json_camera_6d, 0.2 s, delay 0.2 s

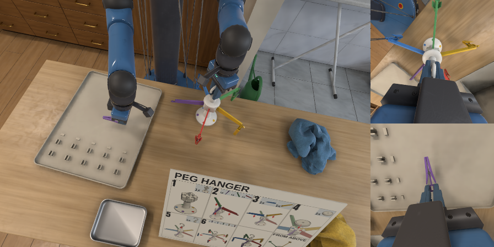R -229 -15 750, -26 41 87, 13 -88 45, 10. L 103 -103 700, -9 44 89, 47 81 -35, 11. Camera 1556, 9 -44 -89
{"right": {"position": [-0.229, -0.015, 0.750], "rotation": [-0.957, -0.232, -0.173, 0.132, -0.882, 0.452], "gripper": 0.010}, "left": {"position": [0.103, -0.103, 0.700], "rotation": [0.878, -0.385, 0.284, 0.469, 0.809, -0.355], "gripper": 0.011}}

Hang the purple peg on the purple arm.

{"right": {"position": [-0.226, -0.018, 0.748], "rotation": [-0.967, -0.214, -0.136, 0.133, -0.885, 0.446], "gripper": 0.000}, "left": {"position": [0.103, -0.104, 0.699], "rotation": [0.878, -0.385, 0.284, 0.469, 0.809, -0.355], "gripper": 0.000}}
